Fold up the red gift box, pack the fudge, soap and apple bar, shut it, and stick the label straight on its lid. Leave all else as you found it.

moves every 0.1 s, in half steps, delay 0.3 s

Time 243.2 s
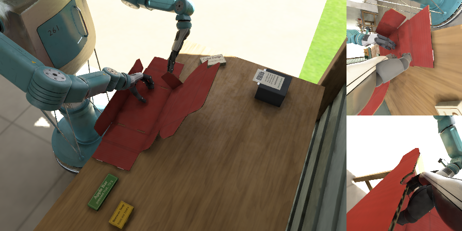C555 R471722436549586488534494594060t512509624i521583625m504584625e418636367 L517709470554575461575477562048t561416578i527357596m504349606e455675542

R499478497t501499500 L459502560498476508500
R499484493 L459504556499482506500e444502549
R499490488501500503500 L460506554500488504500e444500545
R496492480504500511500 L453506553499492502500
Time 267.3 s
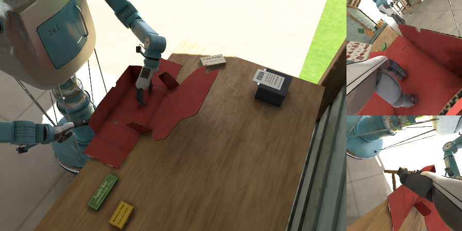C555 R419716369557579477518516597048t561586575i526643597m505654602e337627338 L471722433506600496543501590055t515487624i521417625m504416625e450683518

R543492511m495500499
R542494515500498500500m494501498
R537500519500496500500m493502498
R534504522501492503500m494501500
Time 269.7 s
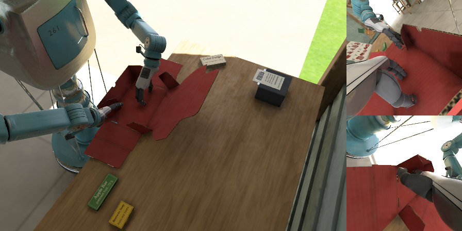C555 R449715387556582489499515599048t562586576i528645595m504653602e372634337 L471722433506600496543501590055t515487624i521417625m504416625e450684518

R464498473499510497500i501500500
R462498472498512499500t500500499
R465500471498512499500
R467500472499510497500t499500499e459486499
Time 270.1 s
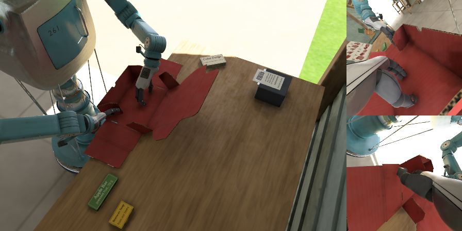C555 R445714379557581486503515599047t562586576i526642597m504653602e364633336 L471722433506600496543501590055t515487624i521417625m504416625e450684518

R467500472499510497500
R469496472499510497500t499500500
R470498475498510499500
R483498485t501500501
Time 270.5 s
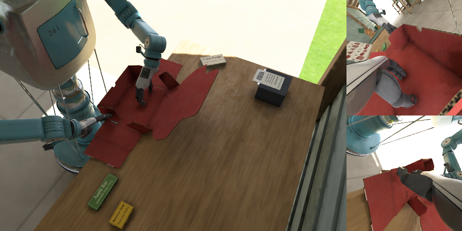C555 R437714372557580481512516598047t562586575i527643597m504653602e354630335 L471722433506600496543501590055t515487624i521417625m504416625e450684518

R495500496
hold
hold
hold
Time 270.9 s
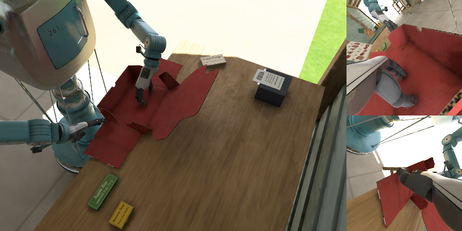C555 R431713367557579476518516597047t561586575i527643597m505653602e346628336 L471722433506600496543501590055t514487624i521417625m504416625e450684518

hold
Re495506502
Re488514503
Re485518504
Re486518507
Re486516507
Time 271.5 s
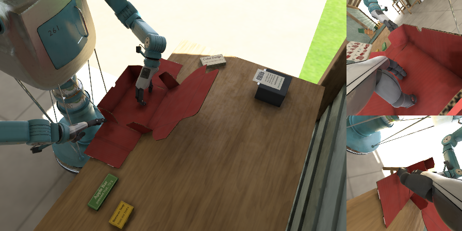C555 R431713367557579476518516597047t562586576i527643597m505653602e346629336 L471722433506600496543501590055t515487624i521417625m504416625e450684518

Re489516506
Re489518506
Re489518506
Re488518508
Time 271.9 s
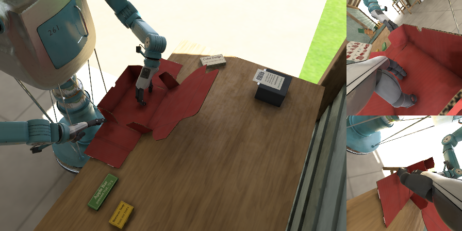C555 R431713367557579476518516597047t562586576i527643597m505653602e343633337 L471722433506600496543501590055t515487624i521417625m504416625e450683518

Re488518508
Re488520508
Re487522509
Re486524511
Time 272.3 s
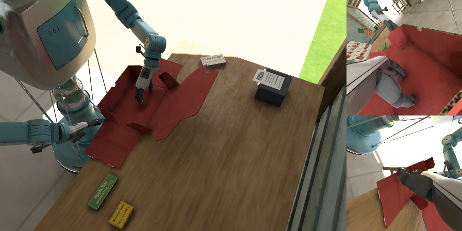C555 R431713367557579476518516597047t562586576i527643597m505653602e341637339 L471722433506600496543501590055t514487624i521417625m504416625e450683518

Re485526513
Re487528514
Re485532517
Re484536521
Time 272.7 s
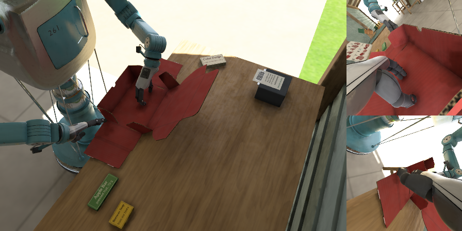C555 R431713367557579476518516597047t562586576i527643597m505653602e338641341 L471722433506600496543501590055t515487624i521417625m504416625e450684518

Re485542524
Re485548528
Re486552535
Re490556541
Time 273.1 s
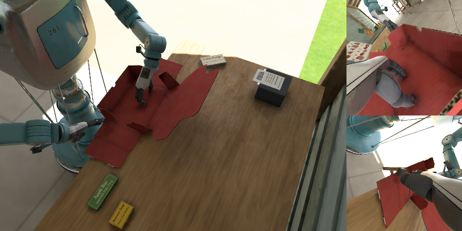C555 R431713367557579476518516597047t562586576i527643597m505653602e335648345 L471722433506600496543501590055t514487624i521417625m504416625e450683518

R496500498502504505500e494548537
R489500495508508517500e505522513
R481498493512514527500e511498494
R477498492513516530500t500500499e512490488
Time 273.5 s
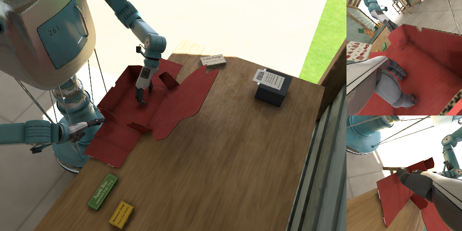C555 R431713367557579476518516597047t562586576i527643597m505653602e332659352 L471722433506600496543501590055t514487624i521417625m504416625e450684518

R477500494513516528500
R478504496514516526500t499500499
R477504498513516524500
R476506500514516522500
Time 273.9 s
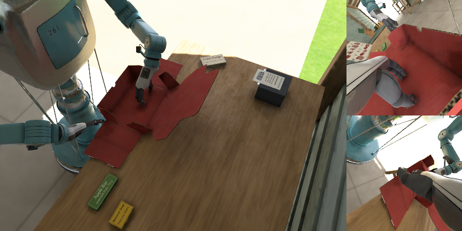C555 R426713366541589478524512596047t562586576i527643597m505653602e333661353 L471722433506600496543501590055t515487624i521417625m504416625e450683518

R476506500515518520500t501499501
R477506498514518517500
R476508500513516515500
R473510501512516512500
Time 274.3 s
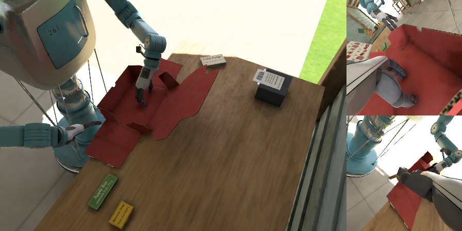C555 R420714366521596484534508594047t561586575i527643597m505653602e334660351 L471722433506600496543501590055t514487624i521417625m504416625e450683518

R472512503513518510500
R472512503512518508500
R472512503510518507500
R472512505511518505500
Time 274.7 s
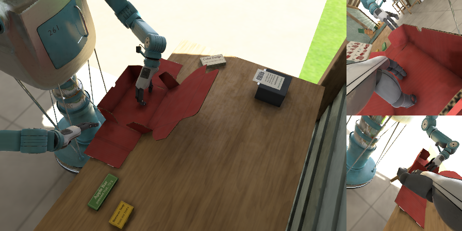C555 R414716366509599492545503589048t562585576i527643597m505653602e332658351 L471722433506600496543501590055t514487624i521417625m504416625e450683518

R471512506510518502500
R471512506509518500500
R470516508508520497500
R466520511509522495500
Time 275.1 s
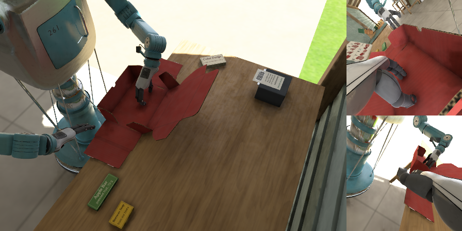C555 R407719367503600500557498582048t562585576i527643597m505653602e326656353 L471722433506600496543501590055t514487624i521417625m504416625e450683518

R463522514508522493500
R464528516507522490500
R468532516507524490500
R474534512507524490500
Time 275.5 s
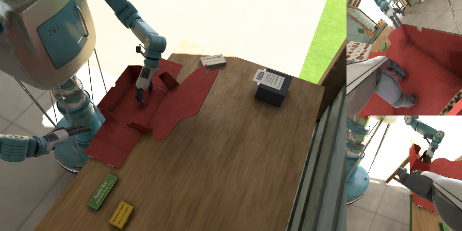C555 R400722369505600507569491572048t562585576i527643597m505653602e317654357 L471722433506600496543501590055t514487624i521417625m504416625e450683518

R483538512507522490500
R492544512508522488500
R495548511509522486500
R497548512509522486500
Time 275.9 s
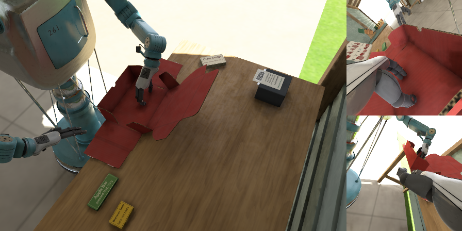C555 R393728373515598511580482558048t562585576i527643597m505653602e307657369 L471722433506600496543501590055t514487624i521417625m504416625e450683518

R498546514507518485500
R500536515505514489500
R504524515503512493500
R513514515503508495500
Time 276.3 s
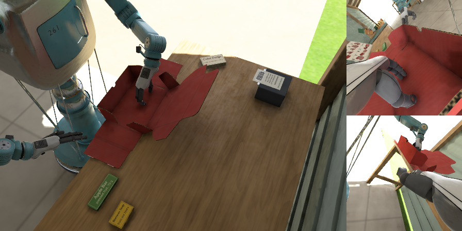C555 R392738376526596514586471542048t562585576i527643597m505653602e305665383 L471722433506600496543501590055t514487624i521417625m504416625e450683518

R524506515500504496500
R535502514500504496500
R543502516502504496500
R552502515
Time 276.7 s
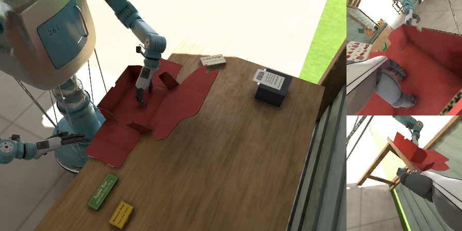C555 R394744379534593514587463533048t562585576i527643597m505653602e306670392 L471722433506600496543501590055t514487624i521417625m504416625e450683518

R547500513
R526500505t499501499
Rm500501500
hold
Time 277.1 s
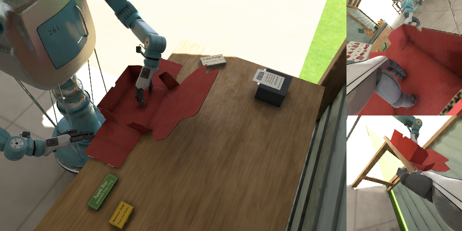C555 R403745382537592514587461531048t562585576i527643597m505653602e310675392 L471722433506600496543501590056t514487624i521417625m504416625e450683518

Rt499500500
hold
Rm500500499
R501494498t501500500
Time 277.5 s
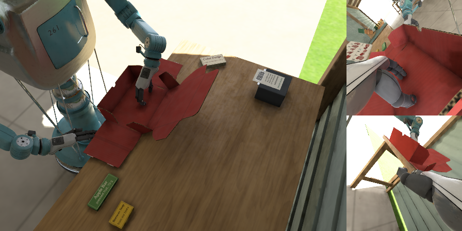C555 R406745383537592514587461531048t561586575i527643597m505654602e312676391 L471722433506600496543501590056t514487624i521417625m504416625e450683518

R502482496499498502500m500501498
R503474493499494502500m500504495
R504472491499492502500m500506492
R507472490499490502500
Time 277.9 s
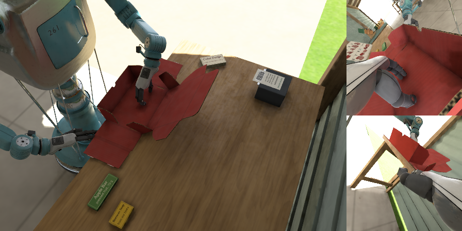C555 R406744383537592514587461531047t561586575i527643597m505652604e312675391 L471722433506600496543501590056t514487624i521417625m504416625e450683518

R510476487499486502500m499506492
R518478484500482500500m498506492
R521480483502480501500m497506492
R525480483500480500500m498505492
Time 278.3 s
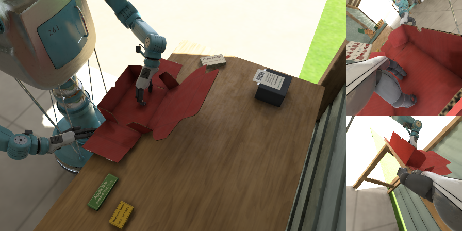C555 R407738381534593515585463537047t562586575i527643597m505653603e311673386 L471722433506600496543501590056t514487624i521417625m504416625e450683518

R527480484500480500500m499505492
R526482488499480502500m501505492
R526482488499480502500m502505492
R527482488500480500500m503505492
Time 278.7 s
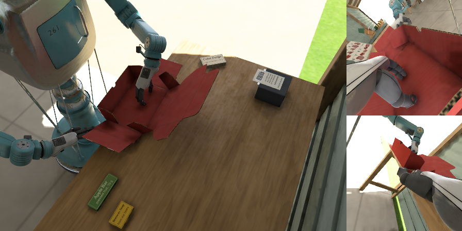C555 R411734378531593519580464549049t562586575i527643597m503657598e316672377 L471722433506600496543501590056t515487624i520417625m504416625e450683518

R527482488500480500500m503505491
R528484491499478502500
R528484491497480503500m500505491
R528484491497482503500m497505491
